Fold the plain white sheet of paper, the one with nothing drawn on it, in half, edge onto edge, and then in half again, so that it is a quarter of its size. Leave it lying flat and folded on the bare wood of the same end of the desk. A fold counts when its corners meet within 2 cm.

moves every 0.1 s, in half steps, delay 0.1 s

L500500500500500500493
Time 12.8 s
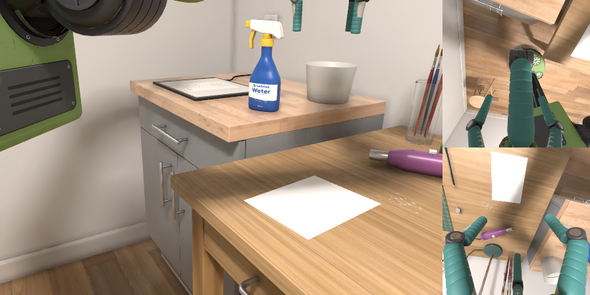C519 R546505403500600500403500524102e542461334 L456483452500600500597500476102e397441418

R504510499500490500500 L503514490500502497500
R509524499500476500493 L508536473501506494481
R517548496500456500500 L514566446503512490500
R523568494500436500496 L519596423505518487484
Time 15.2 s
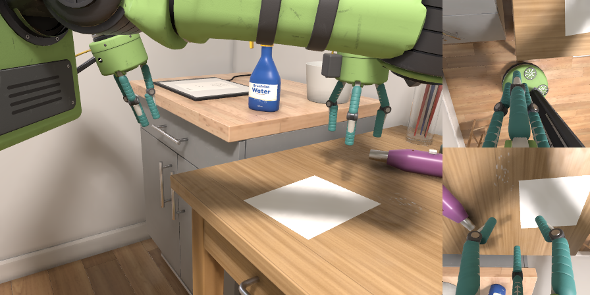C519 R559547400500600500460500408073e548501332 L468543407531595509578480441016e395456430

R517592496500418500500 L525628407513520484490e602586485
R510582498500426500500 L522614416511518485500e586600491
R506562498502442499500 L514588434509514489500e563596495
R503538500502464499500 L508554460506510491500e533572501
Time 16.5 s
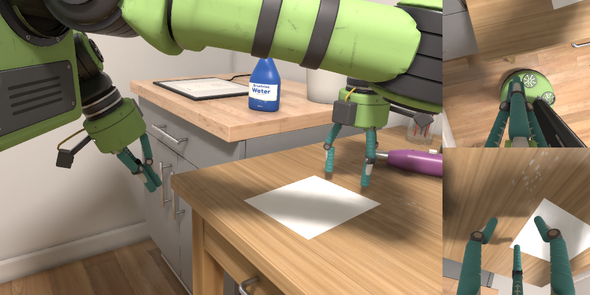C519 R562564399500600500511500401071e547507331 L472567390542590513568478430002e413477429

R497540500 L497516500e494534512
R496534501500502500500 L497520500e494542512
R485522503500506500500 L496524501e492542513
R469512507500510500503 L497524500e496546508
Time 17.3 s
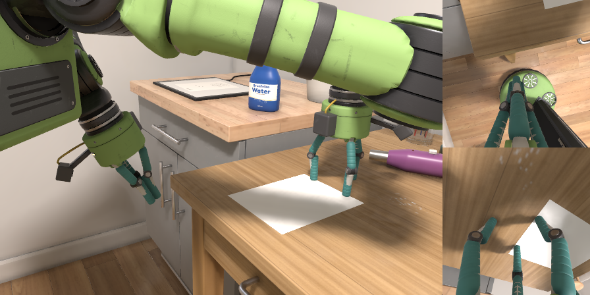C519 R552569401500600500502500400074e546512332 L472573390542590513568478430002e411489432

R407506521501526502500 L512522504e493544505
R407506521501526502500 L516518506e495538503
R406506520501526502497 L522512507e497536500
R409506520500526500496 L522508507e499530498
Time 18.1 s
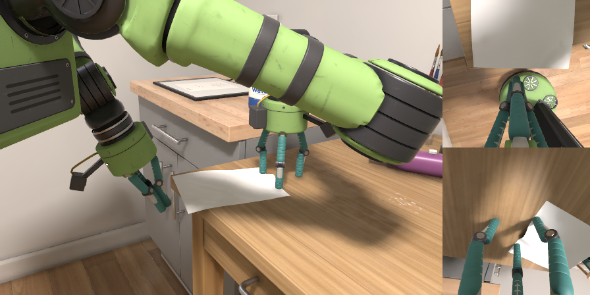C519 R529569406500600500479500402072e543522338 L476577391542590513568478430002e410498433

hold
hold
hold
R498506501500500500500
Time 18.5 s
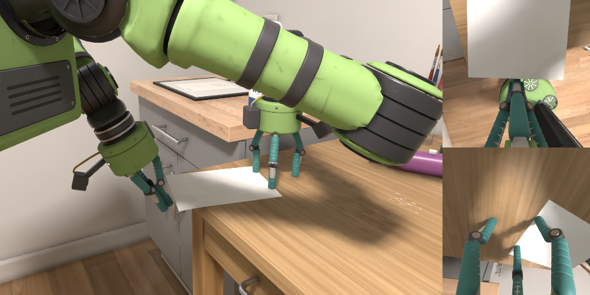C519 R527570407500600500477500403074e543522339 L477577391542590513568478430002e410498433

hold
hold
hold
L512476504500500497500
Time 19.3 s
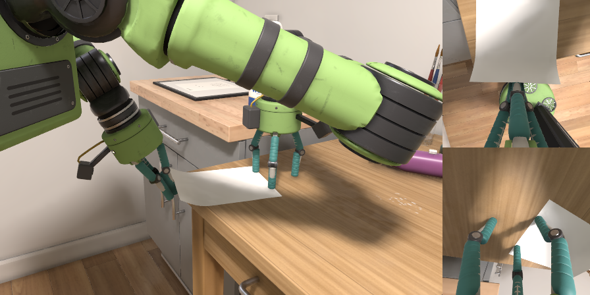C519 R527570407500600500477500403074e543523340 L481568393546587514567476429002e410493433

L567420519506500481500
L577434522506500481500
L582450523506500481500
L583472525505500482500
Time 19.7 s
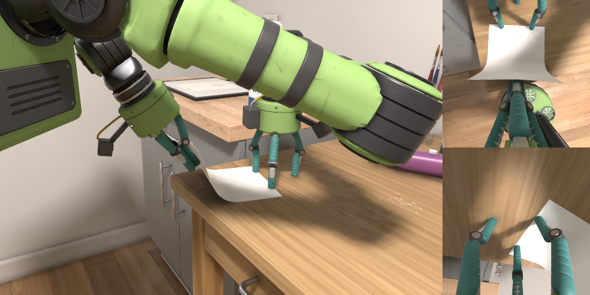C519 R527570407500600500477500403074e543523340 L490558395553583516565472429002e411489432

L580490524504500485500
L572508523504500488500
L561520518503500490500
L550530516
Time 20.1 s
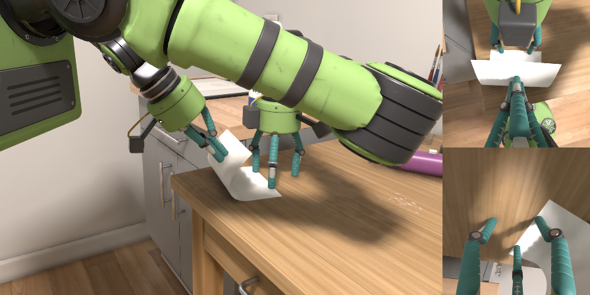C519 R527570407500600500477500403074e543523340 L502556399560578518562469428002e415490430

R502506499 L542536512
R516498501 L537538511500500497500
R535488507 L534540510e512544486
R562478515 L531542510e506556488
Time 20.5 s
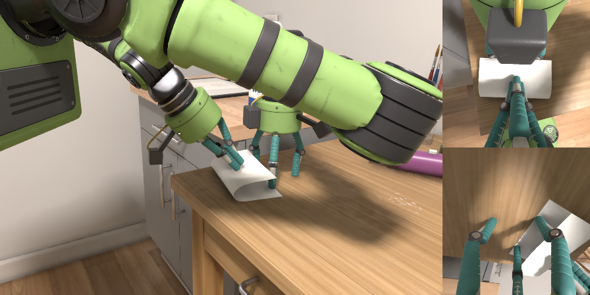C519 R528569407500600500477499403074e543522340 L509562401561577519562468428002e418494427

R579470522 L527540508
R567474519 L519530506
L510518503
hold
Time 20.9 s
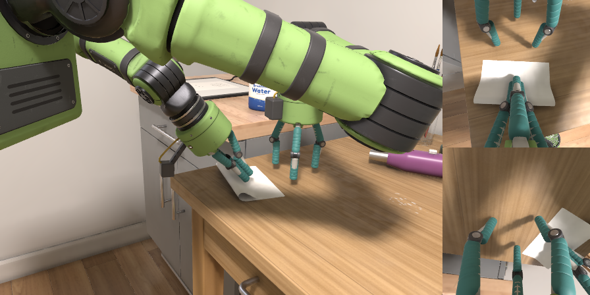C519 R538566410500600500477500403074e544520341 L513567402562577519562468428002e420502425

hold
hold
hold
R466496490500502500500e508482490
R435494477500504500500e508476484
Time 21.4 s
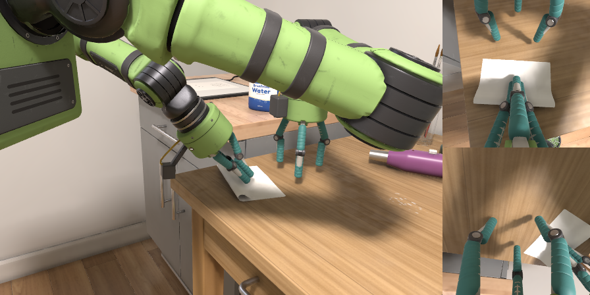C519 R539565410500600500477500403074e544519341 L513568402562576519561468428002e420502425

R426510474500504500500
R439530477500504500500
R465540488
R484536494
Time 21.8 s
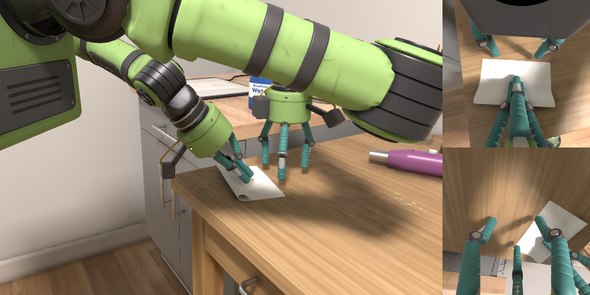C519 R530566407501600500475500403074e545517339 L513568402562576519562468428002e420503425

R492524499
R497512500 L497498500
L485498496497504507500
L470498492496506512500
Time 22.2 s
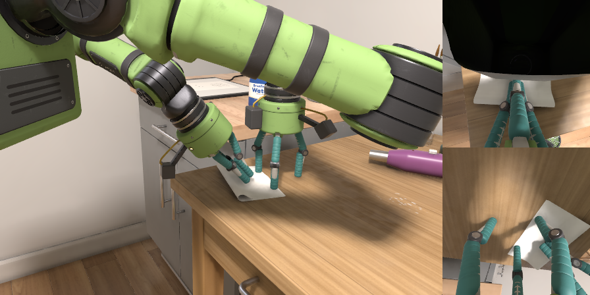C519 R528570406501600500474500403075e545518339 L513568402562576519561468428002e420502425

L459498490494506519500
L455502488493504522500
L466506490494500519500
L478510493496500515500
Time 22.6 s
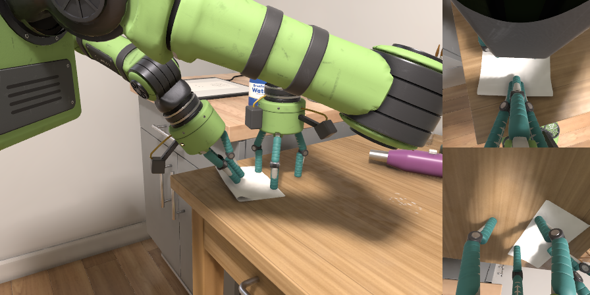C519 R528570406500600500475500403075e545518339 L508567401556581515562471427002e419500426

L492504499
L503498500499500506525
L511496505
L519494506500500500540
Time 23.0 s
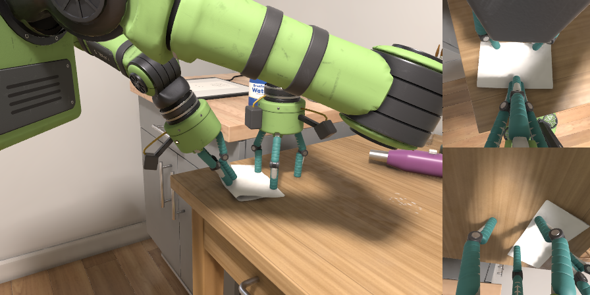C519 R528570406500600500475500403075e545518339 L505568400551585514564474428002e419499426

L525498507500500500540
L526506506500500500540e509520489
L522508507500500500536
hold
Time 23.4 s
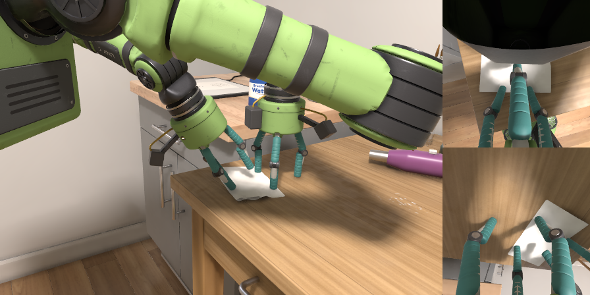C519 R528570406500600500475500403075e545518339 L508566400551585514563474427061e420498425

hold
hold
hold
R506484501 L501480502
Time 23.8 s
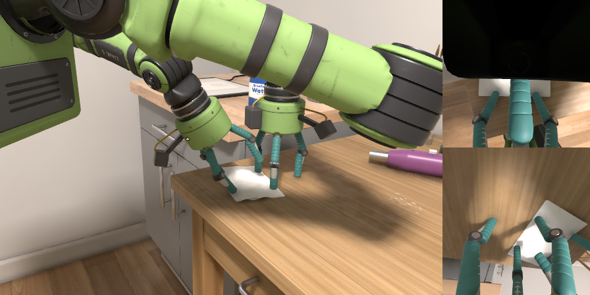C519 R528570406500600500475500403075e545518339 L509567401551585514564474427084e421500425

R506462498500498500494 L492460499
R502448482500488500500 L461452490500498503500
R491446462502476499492 L426460479499498506490
R482460447502466499500 L404478472497498507482
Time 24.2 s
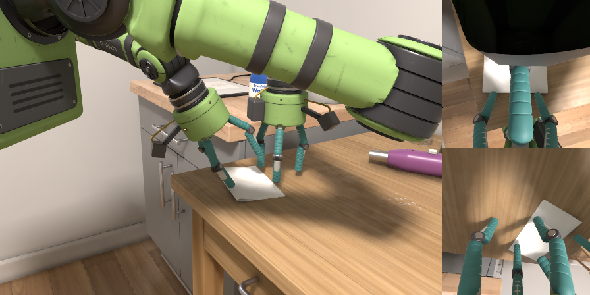C519 R529564404500600500479500402066e546513337 L505561400550585514564474428086e418496427

R474472445500460500500e521352461 L400492470497498507500
R473484444498460501495 L400506470497498507474
R471492437498460501500e494302487 L397516468499498508500
R471500430498460501496 L390526465499498508472
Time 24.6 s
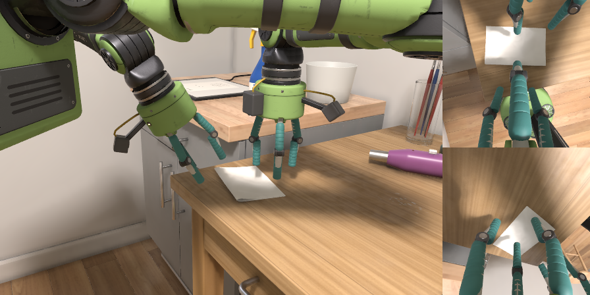C519 R525561397500600500497500400061e548496332 L492561396548587513566475429050e413495431

R470508423500460500500 L386534463497498510500
R475514427501462502500 L394536464497498510462
R479516439500466503500 L414534468
R486514459500476503500 L438526478
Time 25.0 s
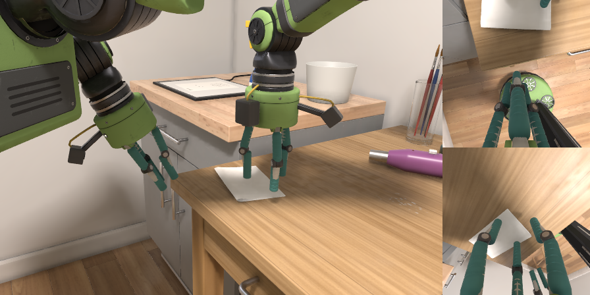C519 R521562386501600500518500402057e546473330 L475565390544589513567477430008e408496434

R491508477498486501500 L464516486
R495504489500494500497 L482508495500500503500
hold
hold
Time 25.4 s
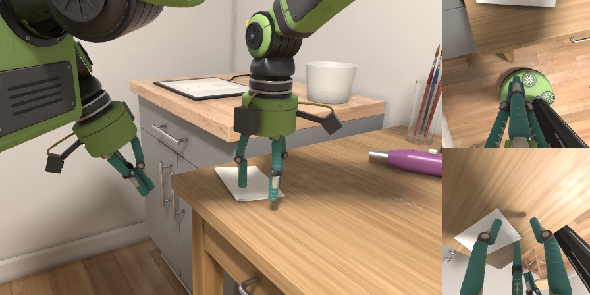C519 R519563382500600500526500403055e544468328 L469568388543590513568478430002e405498435

L500500500
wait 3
R503520500500498500500 L502504499
R504536502500496500500 L502508499
R503544500 L503514500
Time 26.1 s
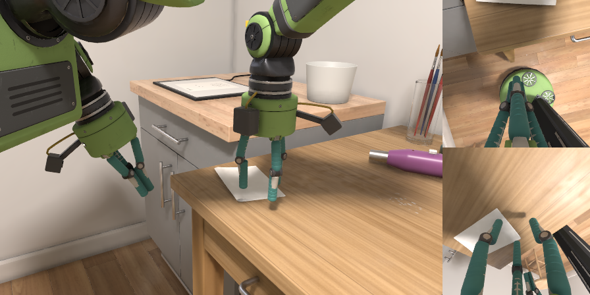C519 R520564382500600500526500404054e544470329 L469568388542590513568478430002e406498435

R504538502500496500500 L503516500
R501524504500486500500 L504520502
R499512513499470498505 L503520500
R498508521499450498500 L504520502
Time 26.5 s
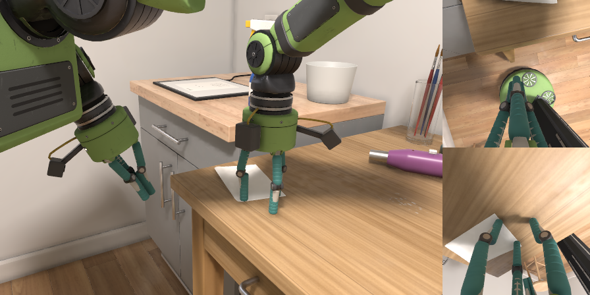C519 R520569382500600500529500404054e546473330 L470570388542590513568478430002e406499435

R497508531499432498500 L508520504
R496506537500422500500 L511520505
R495506538500416500500 L511520505
R495506538500414500500 L512518504
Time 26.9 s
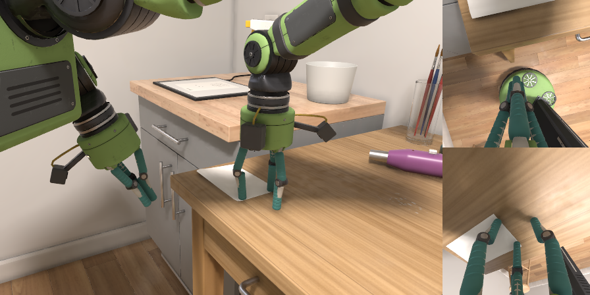C519 R519569386500600500556500417059e547479331 L470573388542590513568478430002e406501435

R496506539499414498500 L512516504
R496506539499414498500 L515514504
R498506538499414498500 L516512506
R498506538499414498500 L519510506
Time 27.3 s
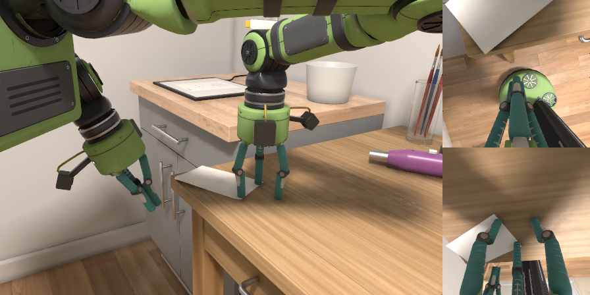C519 R518569392500600500586500449059e548492332 L472576389542590513568478430002e407503434

R499508540500414497500 L519508506
R497506541500412497500 L520504508
R496506539500414497500 L520502508
R497508534500426497500 L519500506
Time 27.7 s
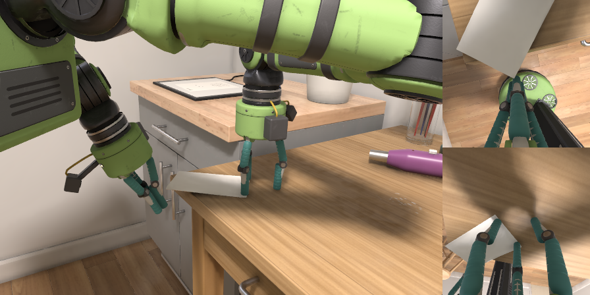C519 R518569397499600500600501491060e547507334 L475577390542590513568478430002e408503433

R500508527502442499500 L515500504
R500508517502462499500
hold
hold
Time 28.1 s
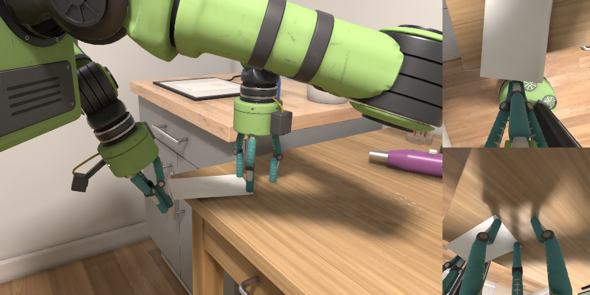C519 R517569402499600499597501525060e546514338 L477577390542590513568478430002e409503433

hold
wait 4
L502502503
hold
hold
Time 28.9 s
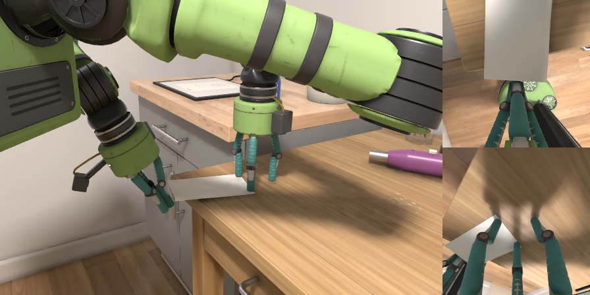C519 R517569402500600499596501529060e546515339 L477577390542590513568478430002e409503433

hold
hold
L506472501500502497500
L511444502503502493500
L518418505504504488500
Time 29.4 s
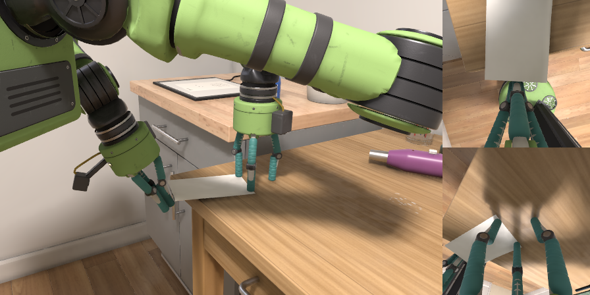C519 R517569402500600499596501529060e546515339 L478575390543590513567478430002e409503433

L525412507504502485500
L534414510505502482500
L546424514505500482500
L559438517506500481500
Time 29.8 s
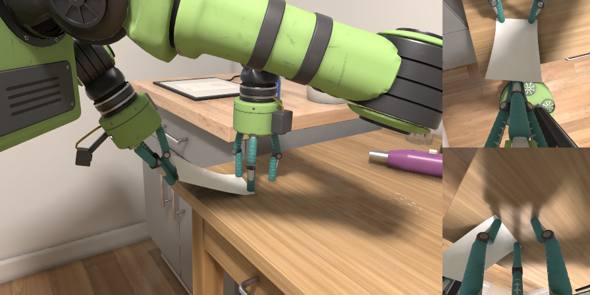C519 R517569402500600499596500529060e546515339 L482561392551585514564474428002e408495434

L568452521506500481500
L575470520505500482500
L575486520503500483500
L569504518504500488500
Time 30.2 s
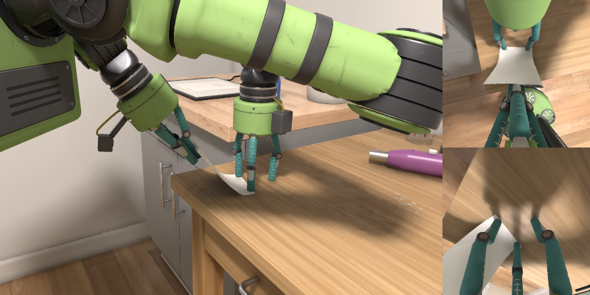C519 R517569402500600499596500529060e546515339 L491555394557580516562470427002e410493433

L558520516503500490500
L537530511
L519534506
L504536502
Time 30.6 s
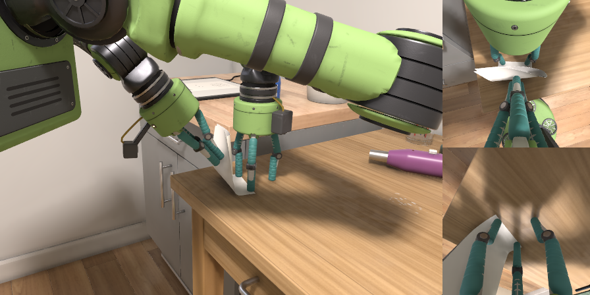C519 R517569402500600499596500529060e546515339 L499557396561577518561469427002e413496431

L496534501499500498500
L496532501
L500524500
L512514504
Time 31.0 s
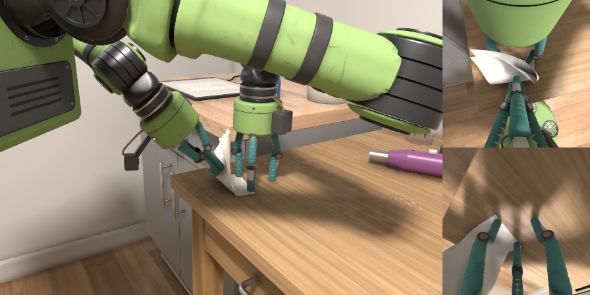C519 R517569402500600499596500529060e546515339 L499563396562576517560468427002e413500431

L523504508
L529502509
L527504508
L522504507
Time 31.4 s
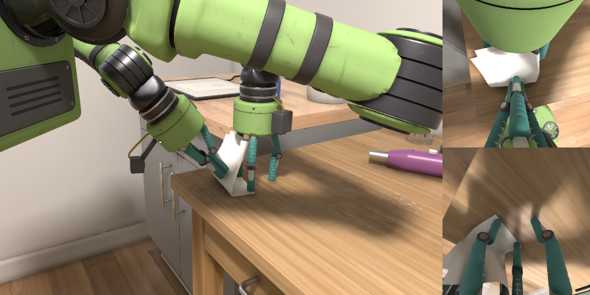C519 R517569402500600499596500529060e546515339 L502563397562577518560468427002e414500430

hold
hold
L503502500
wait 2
L486496498500500503500
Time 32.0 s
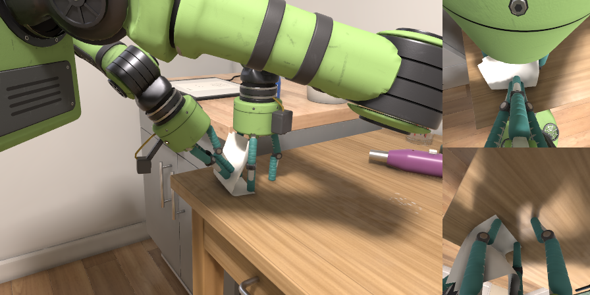C519 R517569402500600499596501529060e546515339 L504564398562577518560468427002e415500429

L470490492499500506500
L445486485497500510500
L426486481496500515500
L413498478495500521500
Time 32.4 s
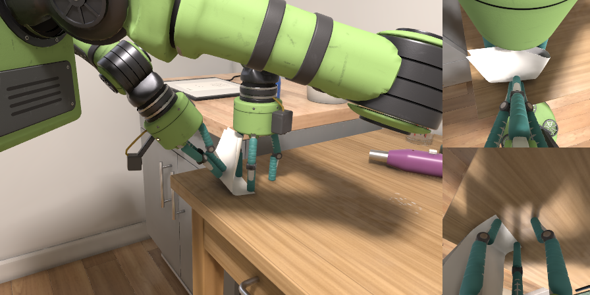C519 R517569402500600499596501529060e546515339 L499562396560578517561469427002e414499430

L407514475493500525500
L410534476494500526500
L419546479493500525500
L444538486
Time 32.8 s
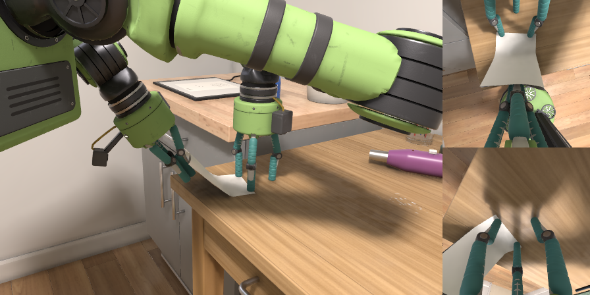C519 R517569402500600499596501529060e546515339 L483565392549586514565475428002e410497433

L467524491
hold
L497504500500500503500
hold
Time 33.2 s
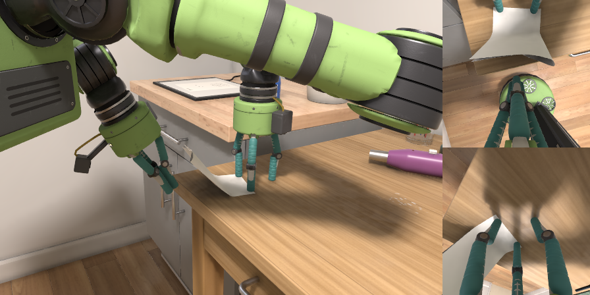C519 R517569402500600499596501529060e546515339 L479568391546588513566476429002e409498434

hold
hold
hold
L498466501
L496430501
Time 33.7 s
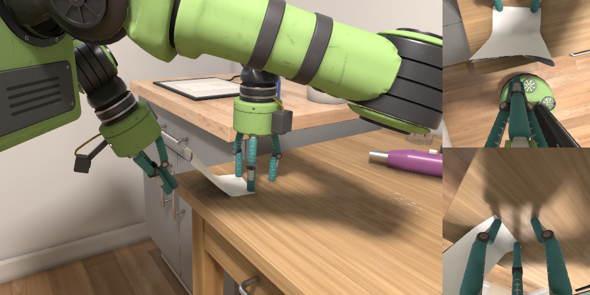C519 R517569402500600499596501529060e546515339 L479568391545588513566477429002e409498434

L498398501500500497500
R500508503 L503390500
R492508503502496499500 L510410500502496496500
R481506504502490499500 L514438500502490496500
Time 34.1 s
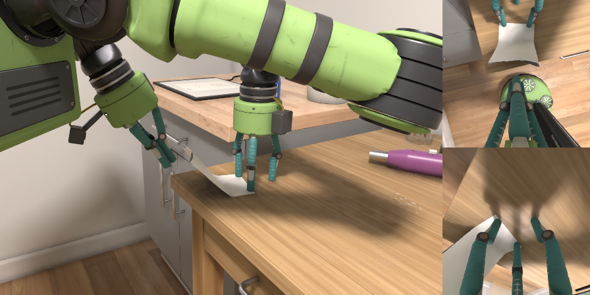C519 R517569402500600499596500529060e546515339 L479552391546588513566476429002e407488435

R459506504502482499500 L516470498502482496500
R442508504500476500500 L516494498500476497500
R425508504500470500500e486538539 L517518503500470497500
R419508503500466500500e489528547 L515540507499466498500
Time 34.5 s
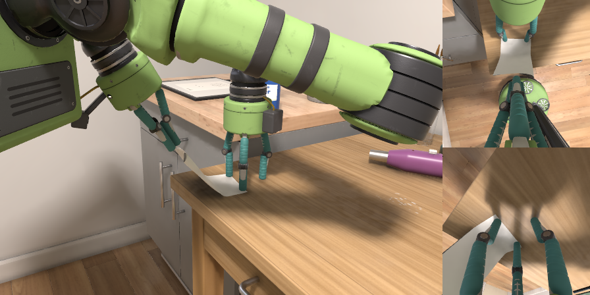C519 R512569403500600500593500537059e545518341 L481548391546587518571475434002e409486433

R422508501500468500500e492516547 L510556510500468500500
R432508501500472500500e494510543 L506564513500472500500
R454508501 L505564511
R473508500 L504560509
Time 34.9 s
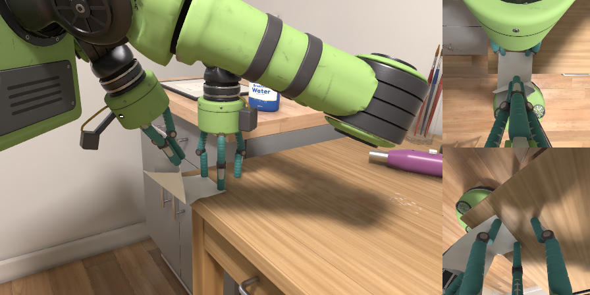C519 R500569403500600500585500552059e543521350 L483558392543587526582475448002e415492430

L500554503
R494508499501498502500 L493548497
L493538493
L495528496500500500522
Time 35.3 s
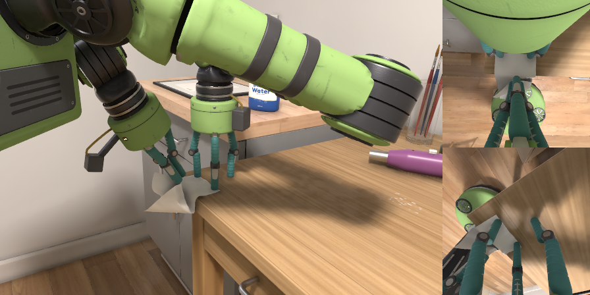C519 R499569403500600500584500554059e543522350 L482565392542587526582475449002e415495429

L500522500
L506520505500500500540
L509520506500500500536
L509520506
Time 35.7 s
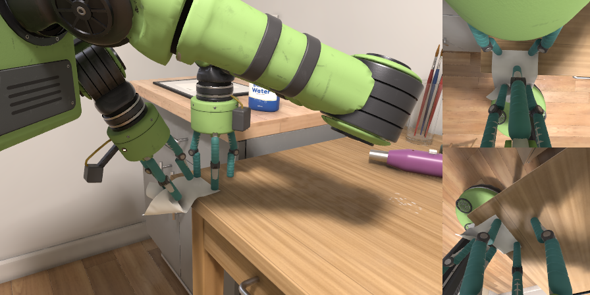C519 R499569403500600500584500554059e543521350 L482568392543587526582475449047e416497429

L506520505
L505518504
hold
hold
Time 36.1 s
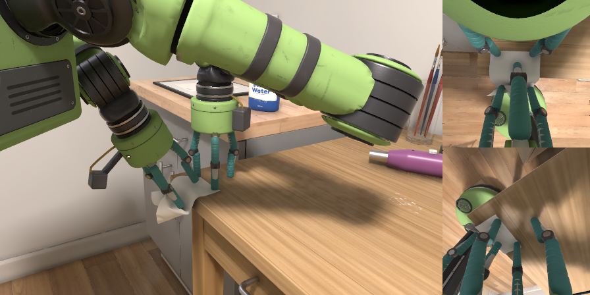C519 R499569403500600500584500554059e543521350 L483571393542587526582475449052e416499428

L501504502
hold
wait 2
L496490498
L489480495
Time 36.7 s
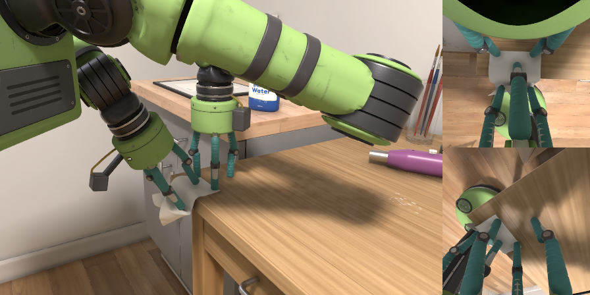C519 R499569403500600500584500554059e543521350 L484572393543587526582475449052e416499428

L484462492498500501500
L481450491498500504500
L482438488495500506500
L486432490494500509500
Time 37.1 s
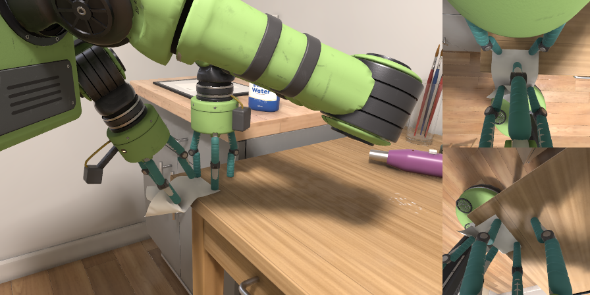C519 R499569403500600500584500554059e543521350 L482567392542587526582475449052e416497429

L490434492494500509500
L493444497496500508500e493476505
L497464500
L500480500
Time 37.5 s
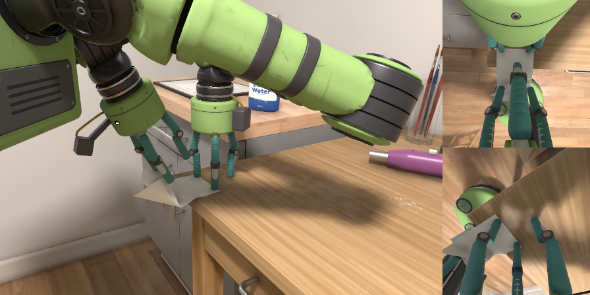C519 R499569403500600500584500554059e543521350 L480557390538589524583477450052e415491430

hold
hold
L500500500
hold
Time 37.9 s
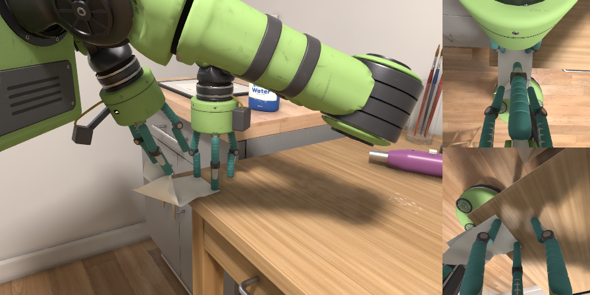C519 R499569403500600500584500554059e543522350 L479555390537590523584478450052e414491430

R500506500 L501500502
R508508501500504500500 L508492504502502499500
R520508503500508500500 L516484508502506496480
R542506507502514499500 L530480515503514493500
R564506511502520499500 L545482522504520492461
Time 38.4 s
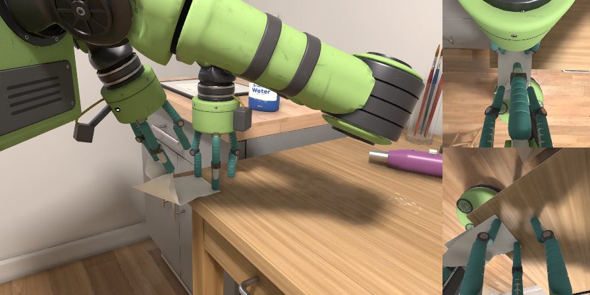C519 R500569403500600499585501552059e543521350 L481553391539589523583477448045e414490430

R582508516502524499500 L563490531505526489500
R590508517502528499500 L578496538506528488483
R592506516502530499500 L588500541506528488500
R588506514502528499500 L589502543505528489500
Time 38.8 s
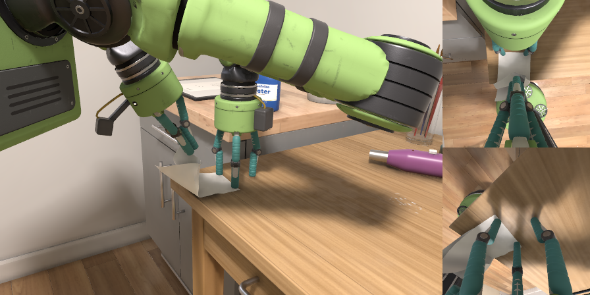C519 R511569405500600500591501542059e545516346 L490551395546586520574475438002e413489431

R574508511502524499500 L579502535505524489500
R557508509502518499500 L563502527503518490500
R536508506 L540500516
hold
